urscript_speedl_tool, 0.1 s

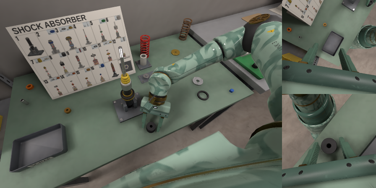R 43 511 168, -14 82 -55, -96 1 27, 54. L -440 180 131, 27 94 23, 64 1 -77, 56. Camera 544, 0 84 55, 100 0 0

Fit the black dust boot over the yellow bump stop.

speedl(in_tool([0.002, 0.002, -0.003, 0.00, -0.04, -0.02]), a=5) # right
rq_move(137) # right
speedl(in_tool([0.000, 0.000, 0.000, 0.00, 0.00, 0.00]), a=5) # left
rq_move(124) # left
